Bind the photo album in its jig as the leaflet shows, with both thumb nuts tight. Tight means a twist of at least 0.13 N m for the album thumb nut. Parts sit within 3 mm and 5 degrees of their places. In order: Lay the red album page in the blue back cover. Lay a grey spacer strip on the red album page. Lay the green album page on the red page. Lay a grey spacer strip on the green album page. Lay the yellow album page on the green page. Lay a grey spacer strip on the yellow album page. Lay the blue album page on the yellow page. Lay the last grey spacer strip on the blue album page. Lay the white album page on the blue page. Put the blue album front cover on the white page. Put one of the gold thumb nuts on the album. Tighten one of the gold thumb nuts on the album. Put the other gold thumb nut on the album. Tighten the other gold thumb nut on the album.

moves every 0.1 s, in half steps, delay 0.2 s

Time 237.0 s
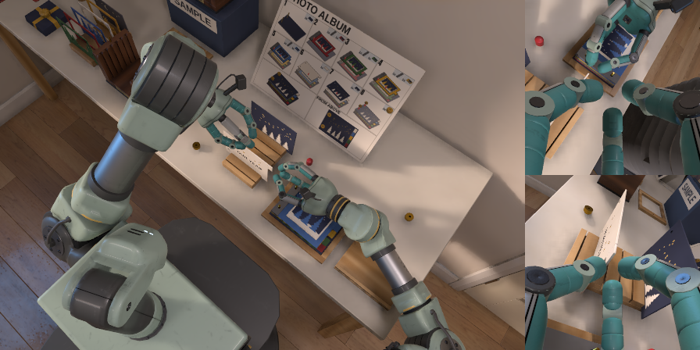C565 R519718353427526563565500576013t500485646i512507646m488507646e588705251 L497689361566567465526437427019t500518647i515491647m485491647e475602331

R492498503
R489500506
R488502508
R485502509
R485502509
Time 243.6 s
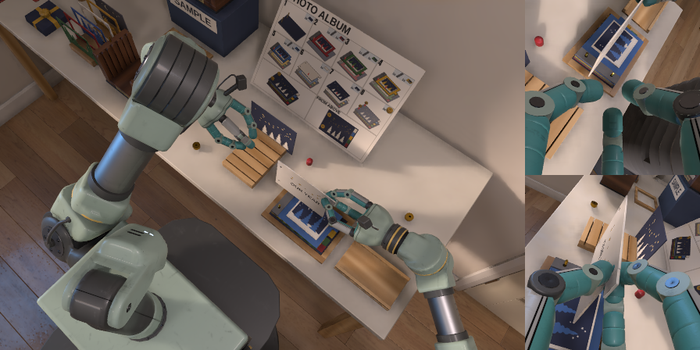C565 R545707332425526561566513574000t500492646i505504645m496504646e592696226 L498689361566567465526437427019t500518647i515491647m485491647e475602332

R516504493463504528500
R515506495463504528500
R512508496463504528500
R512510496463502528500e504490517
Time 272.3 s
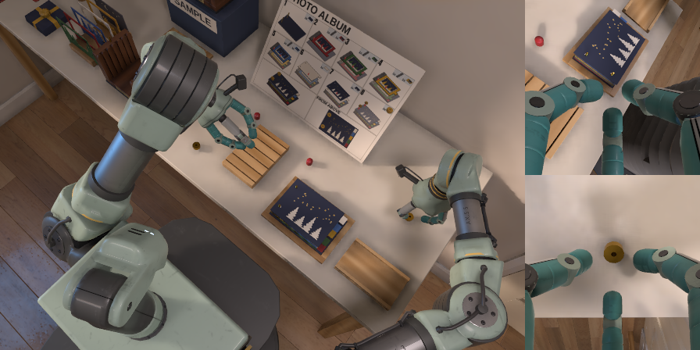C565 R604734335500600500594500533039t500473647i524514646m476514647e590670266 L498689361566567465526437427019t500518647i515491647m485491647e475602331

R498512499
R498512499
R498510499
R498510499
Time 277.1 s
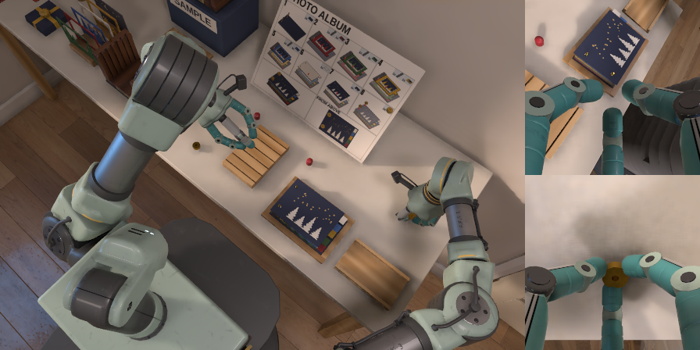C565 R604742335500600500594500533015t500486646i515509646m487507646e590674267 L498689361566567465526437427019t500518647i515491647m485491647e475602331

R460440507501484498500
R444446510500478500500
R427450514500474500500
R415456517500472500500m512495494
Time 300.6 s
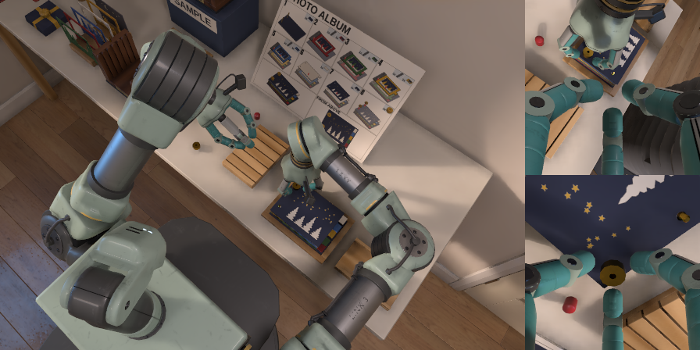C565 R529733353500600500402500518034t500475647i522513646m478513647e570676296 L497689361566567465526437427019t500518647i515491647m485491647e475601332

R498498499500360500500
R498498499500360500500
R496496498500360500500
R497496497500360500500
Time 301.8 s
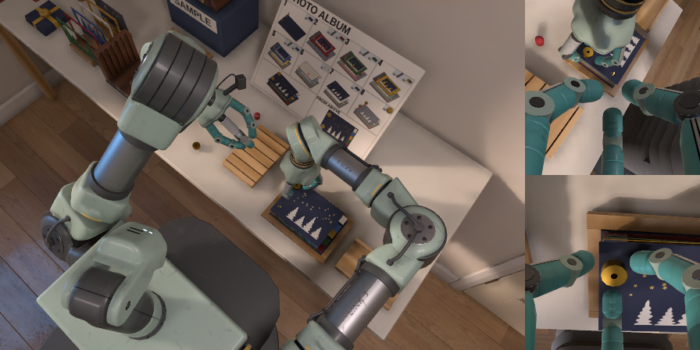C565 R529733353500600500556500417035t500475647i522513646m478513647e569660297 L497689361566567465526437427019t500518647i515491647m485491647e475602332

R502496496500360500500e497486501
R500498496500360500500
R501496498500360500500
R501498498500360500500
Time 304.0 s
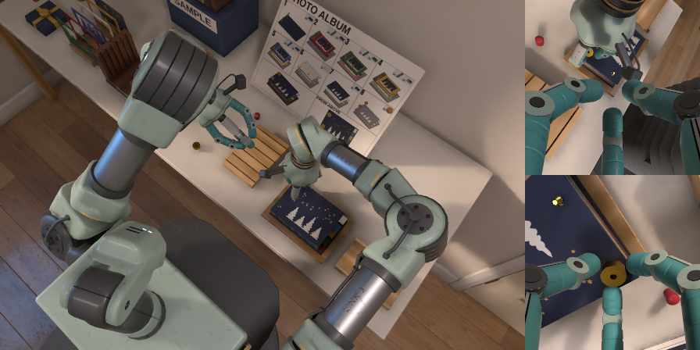C565 R529733353500600500525500597023t500481646i518510646m483510646e567652297 L497689361566567465526437427019t500518647i515491647m485491647e475601332

Rt500504501i497498501m503498501
Rt500501501i502501501m498501501
Rt500501499i497498499m503498499
Rt500506496i491495495m509495494
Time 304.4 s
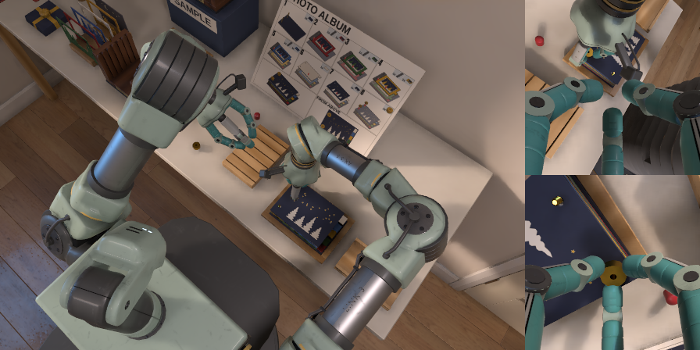C565 R529733353500600500525500597018t500484647i516509646m485509647e567652297 L497689361566567465526437427019t500518647i515491647m485491647e475601332

Rt500509495i487493493m514492492
R499498497m512493493
hold
hold
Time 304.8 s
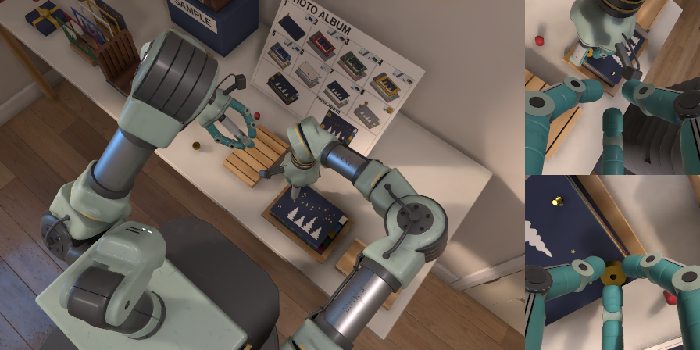C565 R529733353500600500525500597016t500485645i515509645m486508645e567652297 L497689361566567465526437427019t500518647i515491647m485491647e475601332

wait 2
R499496497500506500500
R499498497500520500500
R499498497500540500500
R497500497500560500500
R497500497500578500500
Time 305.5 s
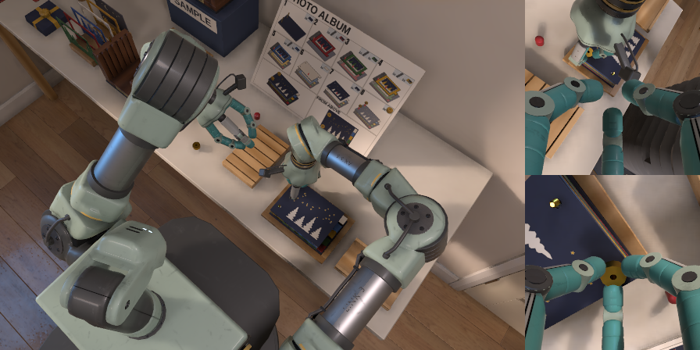C565 R529733353500600500533500594016t500485645i515508645m486509645e567652297 L497689361566567465526437427019t500518647i515491647m485491647e475601332

R497500497500596500500
R497500497500606500500
R497500497500612500500
R497500497500614500500
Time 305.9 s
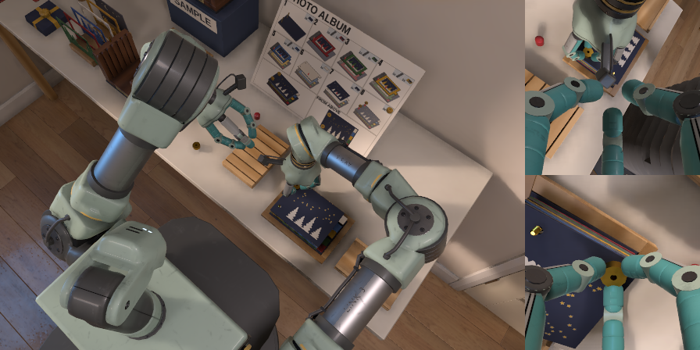C565 R529733353500600500574500568016t500485645i515508645m487509645e567654297 L497689361566567465526437427019t500518647i515491647m485491647e475601332

R496500498500616500500
R496500498500616500500
R496500498500616500500
R496498498500614500500
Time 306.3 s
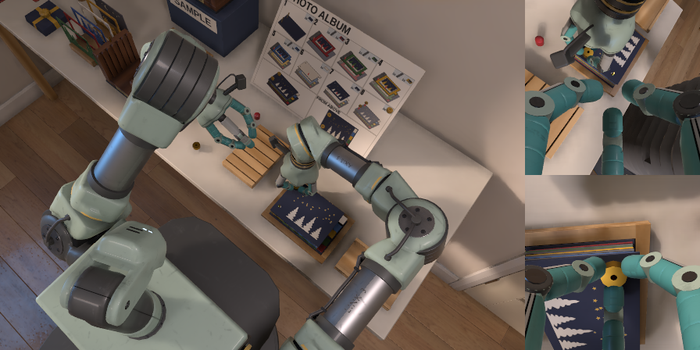C565 R529733353500600500600500510016t500485645i515509645m487509645e568656297 L497689361566567465526437427019t500518647i515491647m485491647e475601332

R496498498501614498500t500507497i488495494m510492494
R496500498501614498500
R496500498502616501500
R498500499502616501500
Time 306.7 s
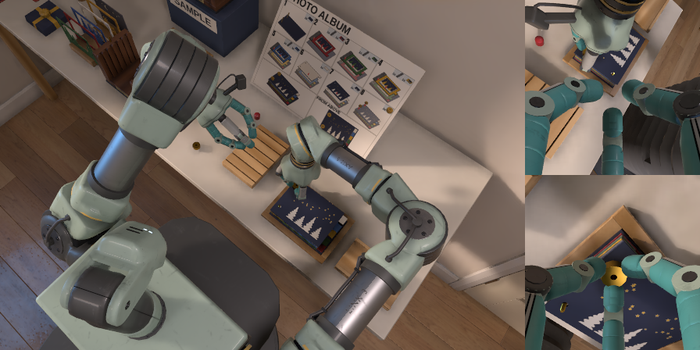C565 R529733353501600500586499448016t500485645i515509645m487509645e568658297 L497689361566567465526437427019t500518647i515491647m485491647e475601332

R497498501502616501500
R497498501500614500500
R497500501500614500500
R497500501500614500500
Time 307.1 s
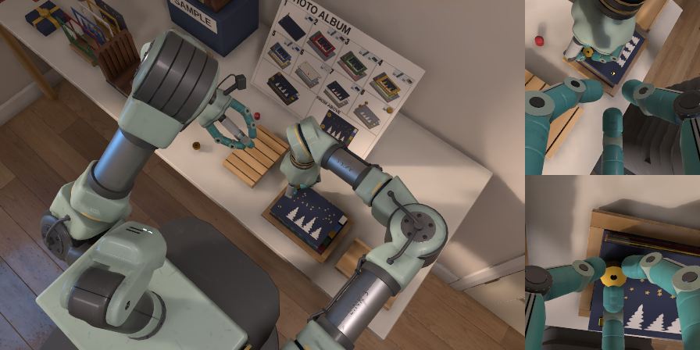C565 R529733353500600500537500407016t500485645i515509645m487509645e569661297 L497689361566567465526437427019t500518647i515491647m485491647e475601332

R498498499500614500500
R498498499500614500500
R500498500502616501500
R500500500502616501500
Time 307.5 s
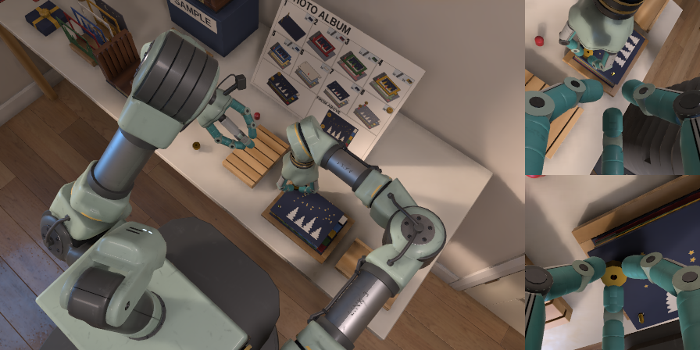C565 R529733353500600500474500403016t500485645i515509645m487509645e570664297 L497689361566567465526437427019t500518647i515491647m485491647e475601332

R500500500502616501500
R500498500500614500500i487494494m509491495
R500498500500614500500
R500498500500614500500
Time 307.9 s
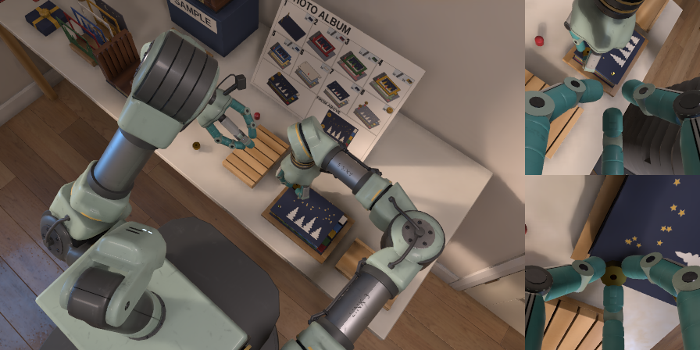C565 R529733353500600500421500439016t500485645i515509645m487509645e570668296 L497689361566567465526437427019t500518647i515491647m485491647e475601332

R501500498500616500500
R501500498500616500500
R501500498500616500500
R501498498500616500500
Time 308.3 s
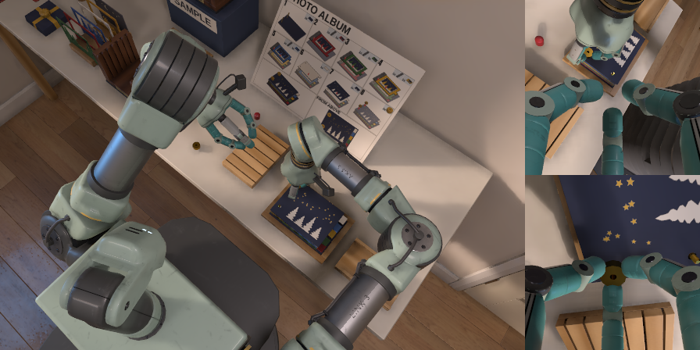C565 R529733353500600500400500498016t500485646i514509645m486508645e571672296 L497689361566567465526437427019t500518647i515491647m485491647e475601332

R501498498501614498500
R501498498501596498500
R499498497500562500500
Rt500508496i489494494m510493494
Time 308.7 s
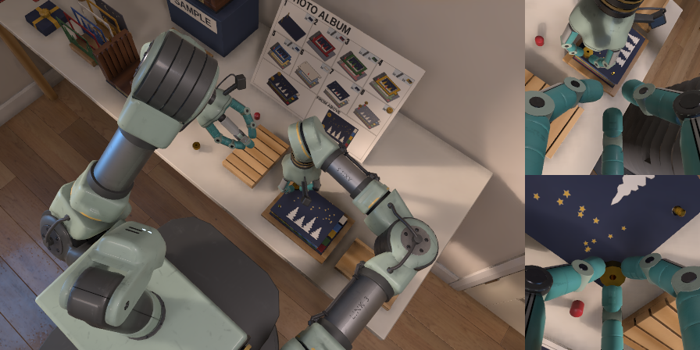C565 R530733353500600500418500557016t500484646i514509645m486508646e570676296 L497689361566567465526437427019t500518647i515491647m485491647e475601332

hold
hold
hold
Rt500506497i492495496m508495496
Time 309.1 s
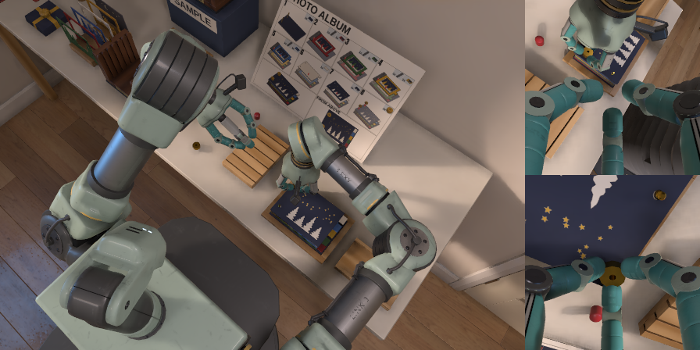C565 R530733353500600500426500567018t500483646i515509646m485508646e570678296 L497689361566567465526437427019t500518647i515491647m485491647e475601332

Rt500502499i497498499m503498499
R499496497t500499500i501500500m499500500
R501496498500498500500t500498500i502501500m498501500
R501496498500488500500t500497500i503502500m497502500
R500496500501472498500t500496500i503502500m497502500
R498496499501438498500t500494500i506503500m495503500
R498496499500402500500t500494501i504502501
R498498499500376500500i503502501m496502501
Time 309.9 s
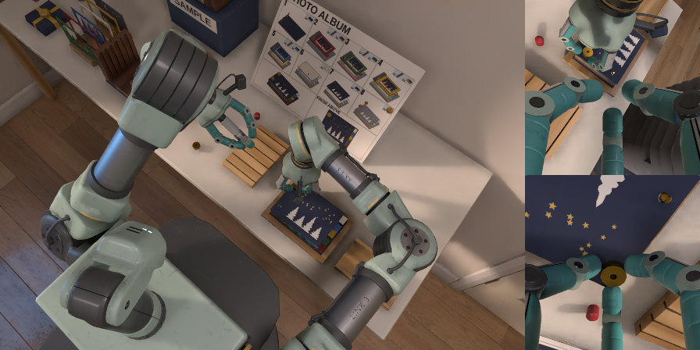C565 R530733353500600500418500557026t500479646i518511646m482510646e570676296 L497689361566567465526437427019t500518647i515491647m485491647e475601332

R498498499500364500500i502501501m498502501
R498498499500362500500t500499500
R496498498500360500500
R496496498500360500500
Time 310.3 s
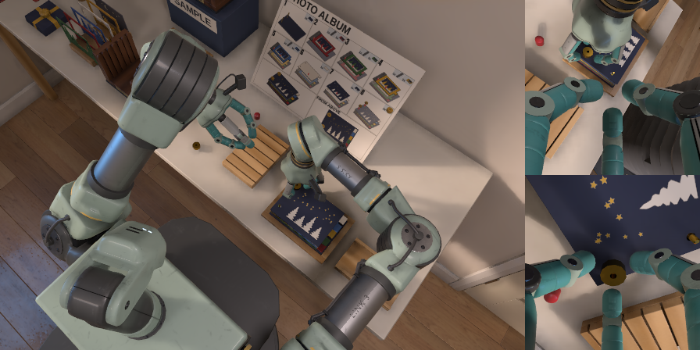C565 R530733353500600500401500489034t500475647i522513647m478513647e570670296 L497689361566567465526437427019t500518647i515491647m485491647e475601332

R498496499500360500500
R498496499500360500500e497478501
R499498497500360500500
R497498497500360500500
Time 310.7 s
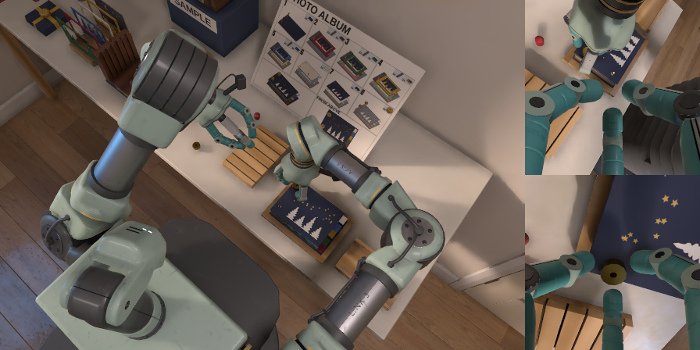C565 R529733353500600500438500422035t500475646i522513647m478513647e570665297 L497689361566567465526437427019t500518647i515491647m485491647e475601332

R497498497500360500500
R497496497500360500500
R497496497500360500500
R498496495500360500500
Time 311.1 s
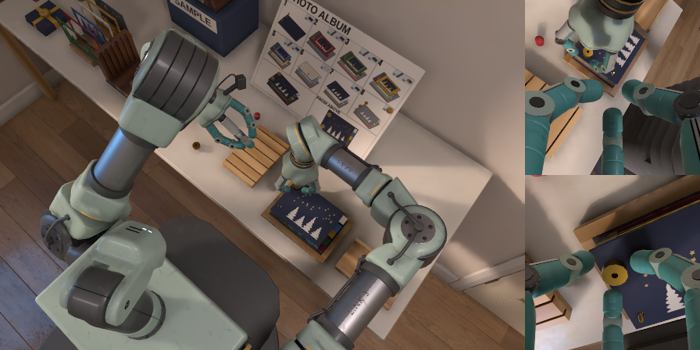C565 R529733353500600500511500401035t500475646i522513647m478513647e569661297 L497689361566567465526437427019t500518647i515491647m485491647e475601332

R497498497500360500500
R500498496500360500500
R500498496500360500500
R502498496500360500500
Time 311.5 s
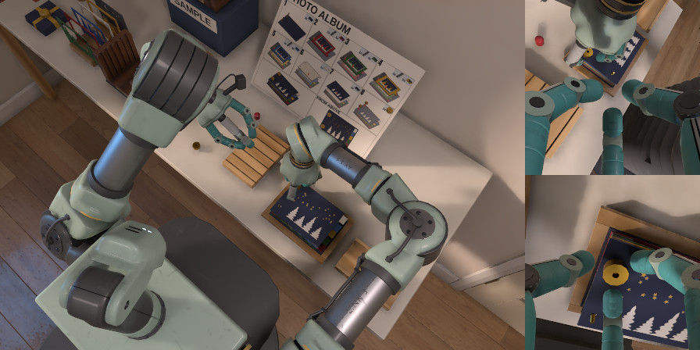C565 R529733353500600500578500437035t500475646i522513647m478513647e568657297 L497689361566567465526437427019t500518647i515491647m485491647e475601332

R502496496500360500500
R502496496500360500500
R502496496500360500500
R502498496500360500500
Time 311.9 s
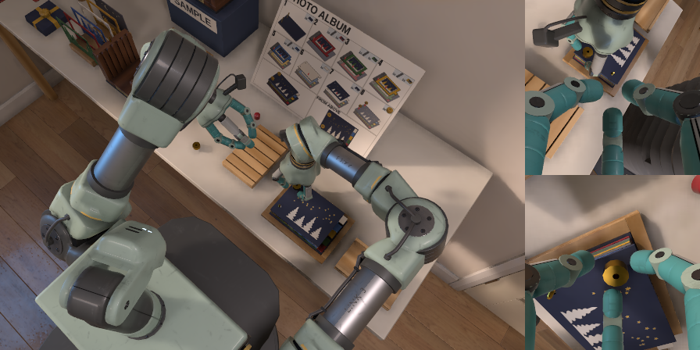C565 R529733353500600500599500511035t500475646i522513647m478513647e567654297 L497689361566567465526437427019t500518647i515491647m485491647e475601332

R501498498500360500500
R501498498500360500500
R500498500500368500500
R500496500500404500500
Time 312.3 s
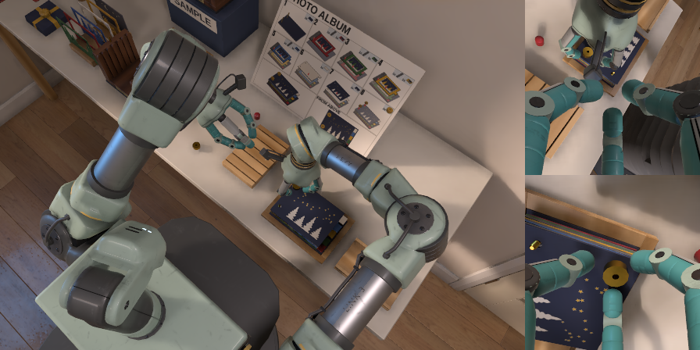C565 R529733352500600500563500578035t500475646i522513647m478513647e567651297 L497689361566567465526437427019t500518647i515491647m485491647e475601332

R499498497500446500500
hold
R499498497
hold
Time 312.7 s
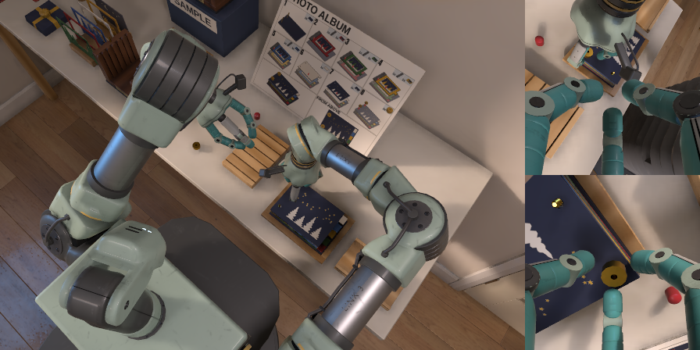C565 R529733352500600500525500597035t500475646i522513647m478513647e566650297 L497689361566567465526437427019t500518647i515491647m485491647e475601332

hold
Rt500505500i496497500m505497500
hold
Rt500505500i495497500
Rt500505500i495497500m505497500
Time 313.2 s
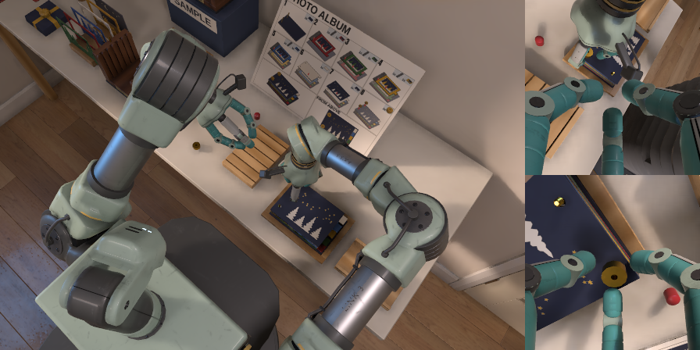C565 R529733352500600500525500597028t500478647i520511647m481511647e566650297 L497689361566567465526437427019t500518647i515491647m485491647e475601332

Rt500505500i495498500m505497500
Rt500505500i495497500m505497500
Rt500505500i499500499m500500499
Rt500503500i499500499m500500499
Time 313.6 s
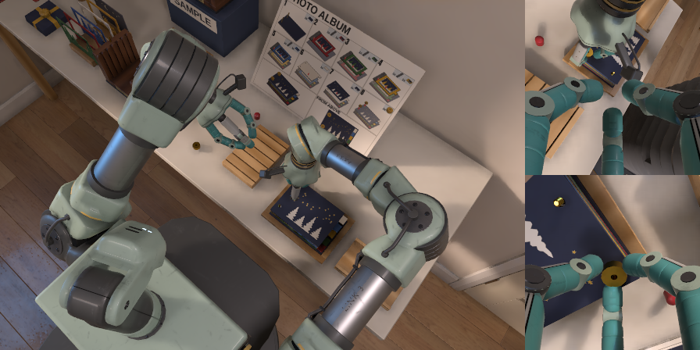C565 R529733352500600500525500597019t500484647i516509647m485509648e566650297 L497689361566567465526437427019t500518647i515491647m485491647e475601332

Rt500503498i494497497m507496497
Rt500505497i489494495m512493495
Rt500506496i488493494m513493494
Ri489494495
Rm511495495
hold
R499496497500502500500t500505498i491495496m509496496
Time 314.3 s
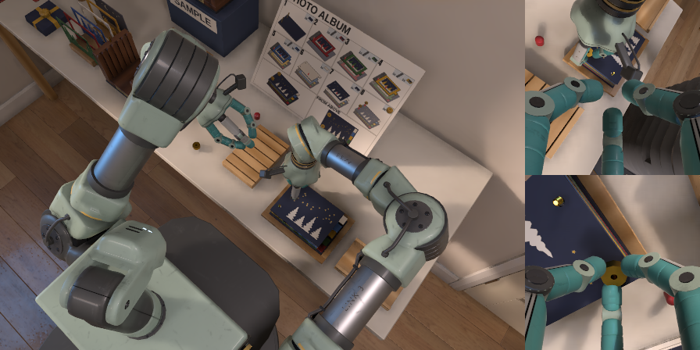C565 R529733352500600500525500597016t500485646i515508647m486508647e566650297 L497689361566567465526437427019t500518647i515491647m485491647e475601332

R499498497500514500500
R499498497500528500500m510496496
R499500497500550500500
R497500497500568500500
R496500498500580500500
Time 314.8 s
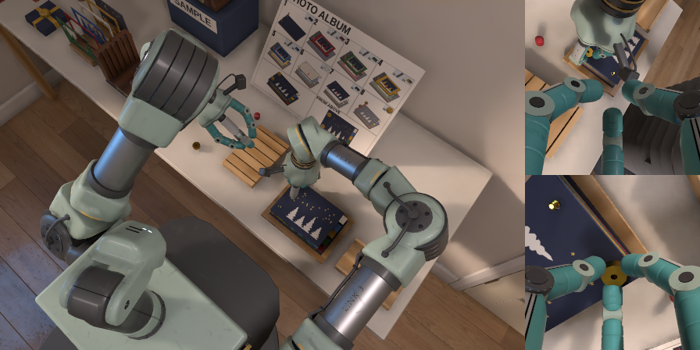C565 R529733352500600500537500593016t500485646i515507647m486508647e566650297 L497689361566567465526437427019t500518647i515491647m485491647e475601332

R496500498500586500500
R496500498500590500500t500507497i488496495m510494495
R498500499500590500500i487495494m511493494
R498500499500590500500t500508497i486495494
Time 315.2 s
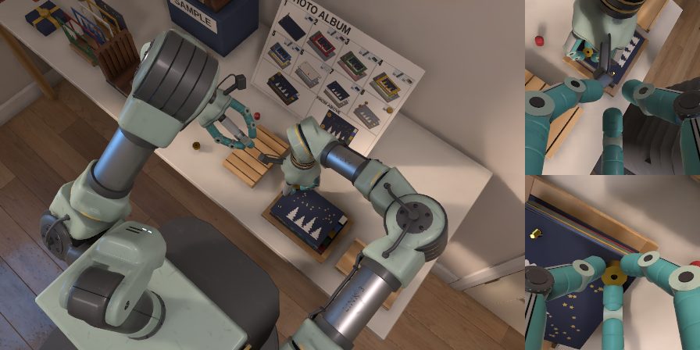C565 R529733352500600500575500566016t500485646i515507647m486509647e567651297 L497689361566567465526437427019t500518647i515491647m485491647e475601332

R498498499500590500500m512493494
R498498499500590500500t500508496i487495494
R498500499500592500500
R498500499501592498500t500506497i489496495m510494495
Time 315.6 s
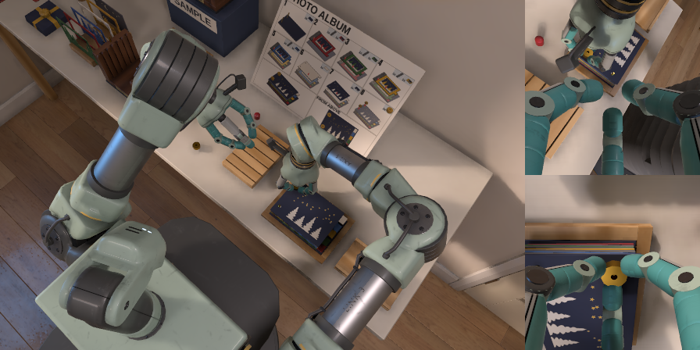C565 R529733353500600500598500522015t500485646i515508647m486508647e567653297 L497689361566567465526437427019t500518647i515491647m485491647e475601332

R498498499501592498500t500505498i490496496m509495496
R498498499501590498500t500506497i489495495m510494495
R498498499502590501500t500507497i487495494m512494494
R500500500502590501500
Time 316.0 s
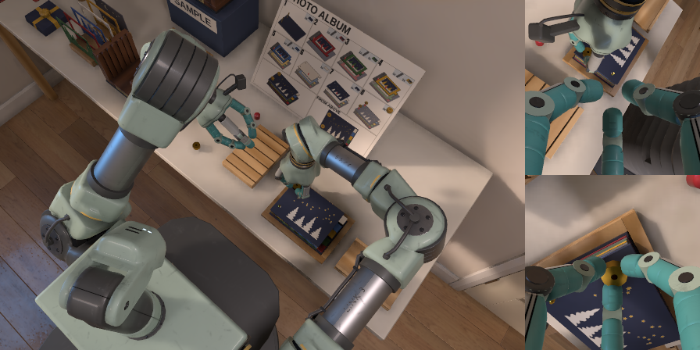C565 R529733353501600500596499471016t500485646i515508647m486508647e567654298 L497689361566567465526437427019t500518647i515491647m485491647e475601332

R500498500502590501500
R500498500500590500500
R500498500500590500500
R500500500500592500500t500505498i490496496m508495496
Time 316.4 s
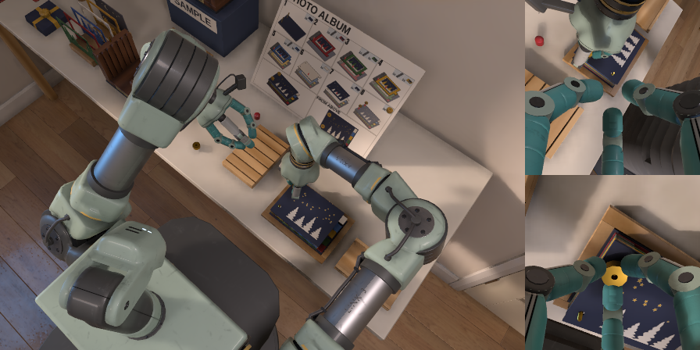C565 R529733353500600500570500428016t500485646i515508647m486508647e568656297 L497689361566567465526437427019t500518647i515491647m485491647e475601332

R500500500500592500500m509495496
R500498500500592500500t500506497i488495494m510494495
R500498500502590501500t500507496i487495493m511494494
R500500500502590501500i486494493m512493494
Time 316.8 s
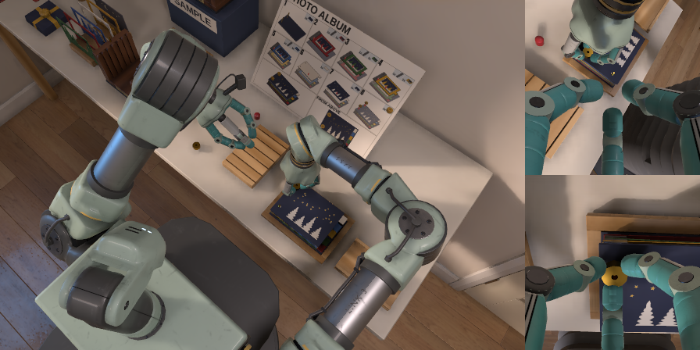C565 R529733353500600500526500403016t500485646i515508647m486508647e568658297 L497689361566567465526437427019t500518647i515491647m485491647e475601332

R501498498502590501500t500506498i488496495m510494495
R501498498500590500500t500505498i490496495m509495495
R501498498500590500500t500506498i488495495m510494495
R501500498500590500500t500505497i489496495m509496495
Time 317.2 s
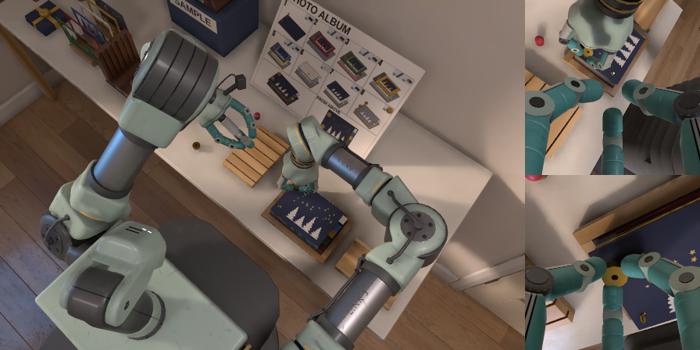C565 R529733353500600500475500403016t500485646i515508647m486508647e569661297 L497689361566567465526437427019t500518647i515491647m485491647e475601332

R501500498500590500500t500505498i490496496m509496496
R501500498500592500500i488495495m510495496
R501498498500592500500i490496495m509496496
R499498497500592500500i488496495m510495496
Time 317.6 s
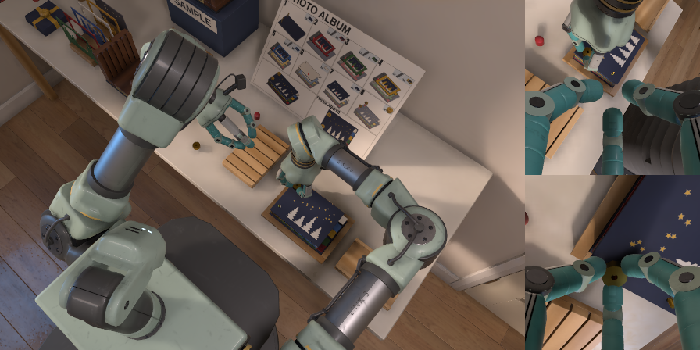C565 R530733353500600500431500427016t500485646i515508647m486508647e570663297 L497689361566567465526437427019t500518647i515491647m485491647e475601332

R501500498500590500500t500507497i487495494m511494495
R499500497500590500500t500508496i486494493m512493494
R500500496500590500500t500505498i489496496m508495496
R500498496500590500500t500506497i489496495m509495495
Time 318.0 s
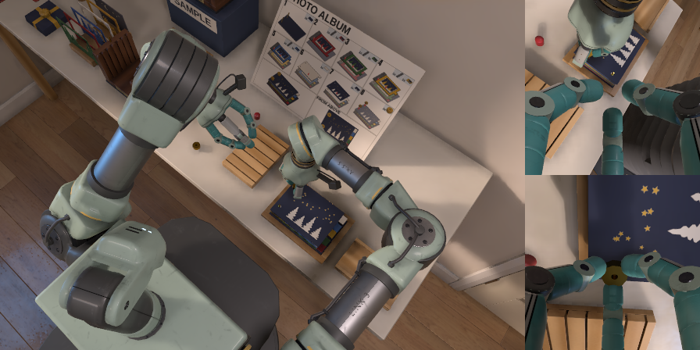C565 R530733353500600500405500470016t500485646i515508647m487508647e570666296 L497689361566567465526437427019t500518647i515491647m485491647e475601332

R500498496500590500500i487495494m511495495
R500500496500590500500t500508496i486494493m512494494
R499500497500592500500t500506497i488495494m510495495
R499498497500592500500t500505498i489496496m509495496
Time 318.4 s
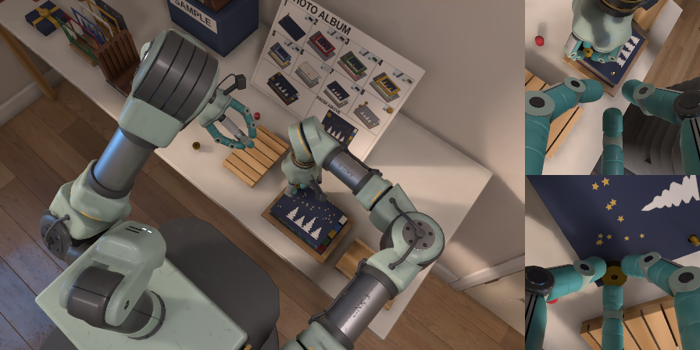C565 R530733353500600500402500520016t500485646i515508647m486508647e571669296 L497689361566567465526437427019t500518647i515491647m485491647e475601332

R499498497500586500500t500506497i488496495m510495495
R499498497500562500500t500507497i487495494m511494495
Ri486494493m512494494
Rt500505498i489496495m508496496
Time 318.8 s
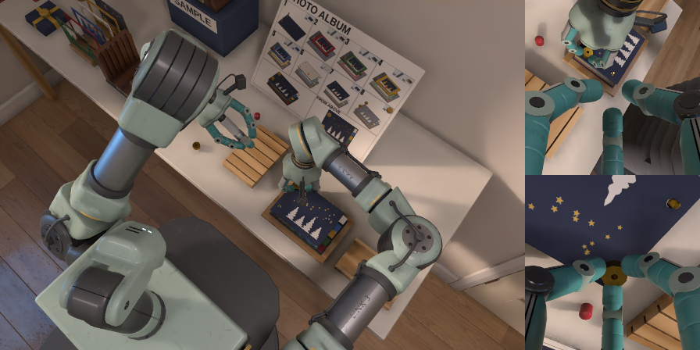C565 R530733353500600500422500563016t500485646i515508647m486508647e571673296 L497689361566567465526437427019t500518647i515491647m485491647e475601332

Ri490496495
hold
Ri489496495
Rt500503499i494498498m504498498
R499496497t500499500i500500501m500500501
Rt500498500i501501500m499501500
Rt500497500i502501500m498501500
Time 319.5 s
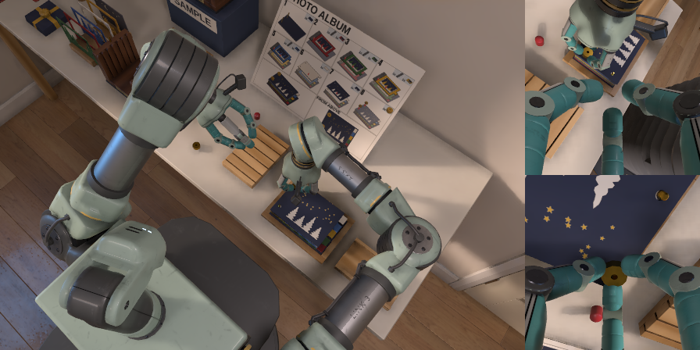C565 R530733353500600500426500567017t500484646i515509647m486508647e571673296 L497689361566567465526437427019t500518647i515491647m485491647e475601332

R499498497501496498500t500496500i503502499m497502499
R501496498501484498500t500492500i507504499m493504499
R500496500500456500500i506504499
R500496500500418500500t500495500i504503500
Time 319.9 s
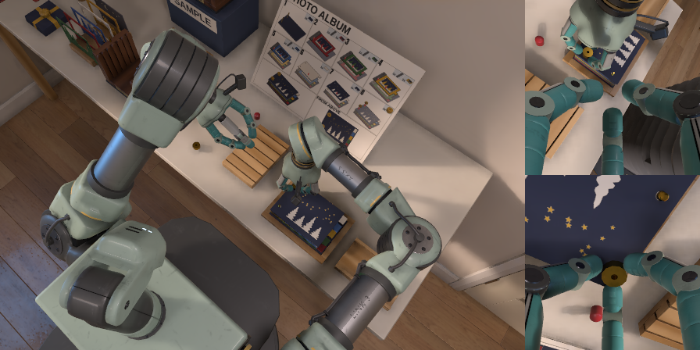C565 R530733353500600500424500565025t500479646i519510647m482510647e571673296 L497689361566567465526437427019t500518647i515491647m485491647e475601332

R498498499500386500500i501501500
R498498499500368500500
R498498499500362500500
R497496501500362500500
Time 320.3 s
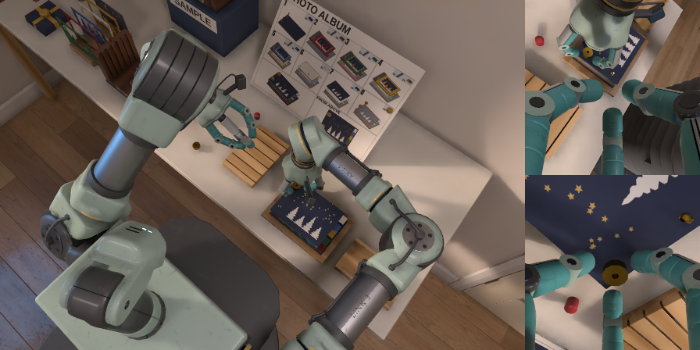C565 R530733353500600500402500518035t500475646i522513646m478513646e571669296 L497689361566567465526437427019t500518647i515491647m485491647e475601332

R497496501500362500500
R498496499500360500500
R498498499500360500500
R498498499500360500500
